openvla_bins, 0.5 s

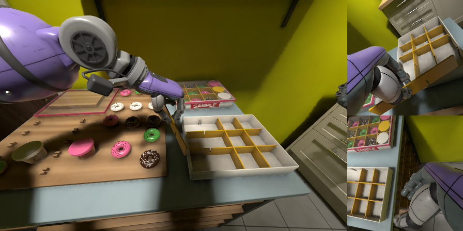R 420 -37 256, -65 76 5, -2 -8 100, 39, tips 15 20 124, 21 74 125, 4 74 125, -12 75 122. L -8 10 323, 8 74 67, -95 27 -18, 0, tips 15 -42 123, 23 -55 125, 6 -54 124, -10 -42 56. Base. Camera 320, 0 -76 -65

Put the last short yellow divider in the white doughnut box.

128 128 128 128 128 128 104 128 128 128 128 128 128 128 128 128 128 128 128 180 135 123 127 158 153 0 128 128 128 128 128 128 128 128 128 128 128 128 128 128 128
